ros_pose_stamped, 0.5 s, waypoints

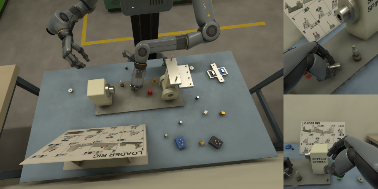R 399 -351 193, 40 54 -74, 91 -33 26, 29, tips 17 24 124, 26 69 125, 6 70 125, -13 40 66. L 486 -118 31, -1 -14 -99, -98 18 -1, 3, tips 16 -32 123, 24 -58 125, 6 -44 66, -13 -41 58. Base. Camera 852 -72 752, -40 -1 -92, 9 99 -5
right_pose: {position: {x: 0.3988, y: -0.3506, z: 0.1933}, orientation: {x: -0.737, y: -0.572, z: -0.348, w: 0.096}}
right_gripper: {position: 0.0289}
right_thumb: {thumb_x: 0.0171, thumb_y: 0.0242, thumb_z: 0.1237}
right_index: {index_x: 0.0255, index_y: 0.0692, index_z: 0.1247}
right_middle: {middle_x: 0.0056, middle_y: 0.0698, middle_z: 0.1246}
right_ring: {ring_x: -0.0131, ring_y: 0.0402, ring_z: 0.0665}
left_pose: {position: {x: 0.4860, y: -0.1179, z: 0.0309}, orientation: {x: 0.638, y: -0.767, z: 0.051, w: 0.050}}
left_gripper: {position: 0.0028}
left_thumb: {thumb_x: 0.0164, thumb_y: -0.0316, thumb_z: 0.1229}
left_index: {index_x: 0.0245, index_y: -0.0582, index_z: 0.1248}
left_middle: {middle_x: 0.0056, middle_y: -0.0437, middle_z: 0.0657}
left_ring: {ring_x: -0.0133, ring_y: -0.0405, ring_z: 0.0585}
base: {forward: 0.0000, left: 0.0000, turn_left: 0.000}

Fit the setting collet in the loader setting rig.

right_pose: {position: {x: 0.3987, y: -0.3506, z: 0.1932}, orientation: {x: -0.737, y: -0.572, z: -0.348, w: 0.096}}
right_gripper: {position: 0.0290}
right_thumb: {thumb_x: 0.0172, thumb_y: 0.0242, thumb_z: 0.1237}
right_index: {index_x: 0.0255, index_y: 0.0693, index_z: 0.1247}
right_middle: {middle_x: 0.0056, middle_y: 0.0698, middle_z: 0.1247}
right_ring: {ring_x: -0.0133, ring_y: 0.0406, ring_z: 0.0662}
left_pose: {position: {x: 0.4854, y: -0.1184, z: 0.0349}, orientation: {x: 0.638, y: -0.767, z: 0.052, w: 0.050}}
left_gripper: {position: 0.0000}
left_thumb: {thumb_x: 0.0186, thumb_y: -0.0369, thumb_z: 0.1218}
left_index: {index_x: 0.0234, index_y: -0.0520, index_z: 0.1223}
left_middle: {middle_x: 0.0056, middle_y: -0.0447, middle_z: 0.0644}
left_ring: {ring_x: -0.0133, ring_y: -0.0415, ring_z: 0.0577}
base: {forward: -0.0002, left: 0.0000, turn_left: 0.000}
